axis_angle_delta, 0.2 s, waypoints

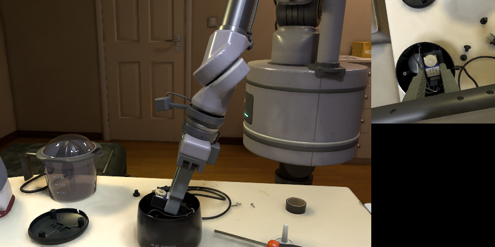R 340 473 810, 32 1 -95, 6 -100 0, 29. Camera 268 1045 1127, 8 -96 -27, -100 -9 1

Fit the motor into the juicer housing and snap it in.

position: -0.3 0.3 0.1; rotation: -0.11 0.25 -0.96 2.9; gripper: 0.0
